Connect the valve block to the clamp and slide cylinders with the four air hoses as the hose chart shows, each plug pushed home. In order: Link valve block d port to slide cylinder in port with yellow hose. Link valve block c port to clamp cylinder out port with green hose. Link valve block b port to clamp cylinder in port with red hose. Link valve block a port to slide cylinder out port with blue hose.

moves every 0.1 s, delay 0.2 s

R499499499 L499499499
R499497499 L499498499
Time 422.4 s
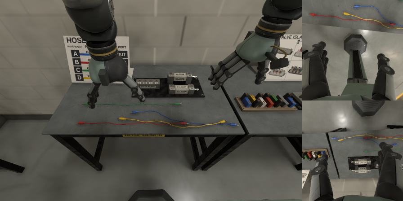C549 R572568329500600500400500497126t500425645i523574647m500574647r477574647e605482260 L476574314500600500600500503126t500576645i523426647m500426647r477426647e407498288

R500493499e499494502 L500494499e501494501
R500487499e500488502 L500487498e501488501
R499482498e499483502 L500482498e500483501
R499478498e498480501 L499478498e500481500
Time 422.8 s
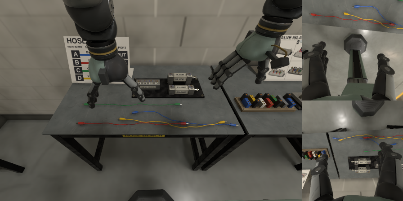C549 R572568329500600500400500497126t500425645i523574647m500574647r477574647e605483260 L476574314500600499600500503126t500576645i523426647m500426647r477426647e407499287

R500474499e497478501 L499474499e501478499
R500475499e498478501 L499475499e501478500
R499479498e499479502 L500479499e501480501
R499480498e499480503 L500481499e501481501
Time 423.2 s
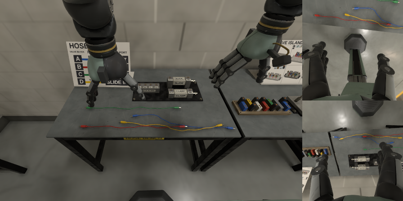C549 R572567329500600500400500497126t500425645i523574647m500574647r477574647e605483259 L476572314500600500600500503126t500576645i523426647m500426647r477426647e407498287

R499479499e499480502 L500479499e501480501
R499479499e499480502 L499478498e500480501
R500478499e498479502 L499479498e500480501
R500478498e499480502 L499480498e501480501
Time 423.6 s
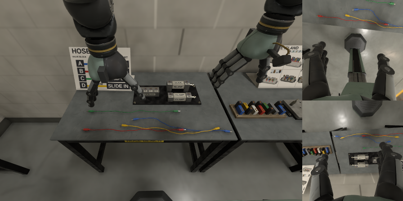C549 R572567329500600500400500497126t500425645i523574647m500574647r477574647e604483259 L476572314500600499600500503126t500576645i523426647m500426647r477426647e407498287

R499480498e500481503 L499481499e501481501
R499481499e499481503 L500481499e501481501
R500482499e499481503 L500481499e501482501
R500480499e499480502 L500480499e500481501
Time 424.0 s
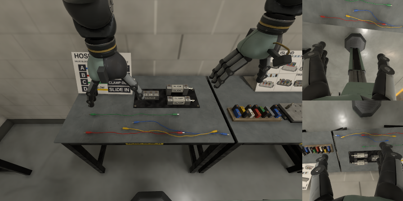C549 R572567329500600500400500497126t500425645i523574647m500574647r477574647e605483259 L476573314500600499600500503126t500576645i523426647m500426647r477426647e407498287

R499479498e499479502 L499479498e500480501
R499478498e499479502 L499479498e500480501
R499479498e499480503 L499480498e500480501
R499483499e500481504 L500483499e500482503
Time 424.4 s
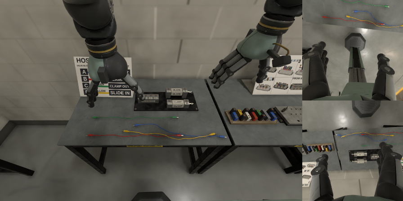C549 R572567329500600500400500497126t500425645i523574647m500574647r477574647e605482259 L476573314500600499600500503126t500576645i523426647m500426647r477426647e407497287

R499490499e501486504 L500489499e500487503
R500495499 L499495499
hold
hold
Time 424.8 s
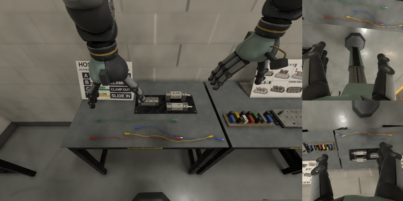C549 R572569329500600500400500497126t500425645i523574647m500574647r477574647e605483260 L476574314500600499600500503126t500576645i523426647m500426647r477426647e407498288

hold
hold
hold
B507500500
L500499499 B519500500
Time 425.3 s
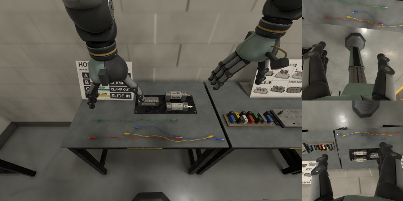C549 R572568329500600500400500497126t500425645i523574647m500574647r477574647e605482259 L476574314500600499600500503126t500576645i523426647m500426647r477426647e407498287

B529500500
B532500500
B528500500
B517500500
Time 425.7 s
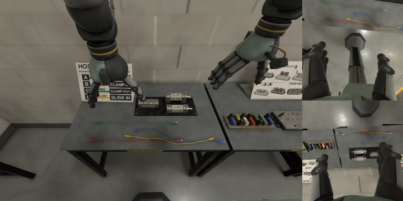C549 R572568330500600500400500497126t500425645i523574647m500574647r477574647e605482263 L476574315500600500600500503126t500576645i523426647m500426647r477426647e407498290

hold
hold
hold
hold
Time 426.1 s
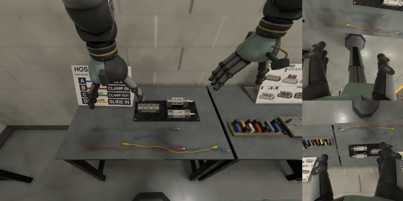C550 R572569327500600499400500497126t500425645i523574647m500574647r477574647e606482254 L476575312500600498600500503126t500576645i523426647m500426647r477426647e407497283

hold
hold
hold
hold
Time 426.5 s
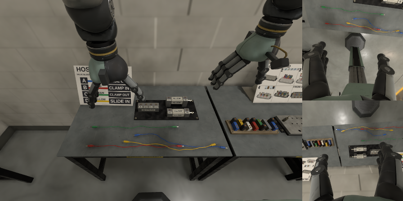C549 R572568329500600500400500497126t500425645i523574647m500574647r477574647e605482263 L476574315500600500600500503126t500576645i523426647m500426647r477426647e407498290

hold
hold
R499499497 Li500498499r500498499
L499501502i500491496r500491496
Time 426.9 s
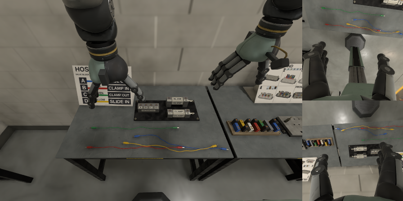C549 R572568328500600499400500497126t500425645i523574647m500574647r477574647e605482258 L476574313500600499600500503126t500576645i523426647m500426647r477426647e407498286

Li500483491r500483491
Li500481489r500481489
Li500480487r500480487
Li500486490r500486490
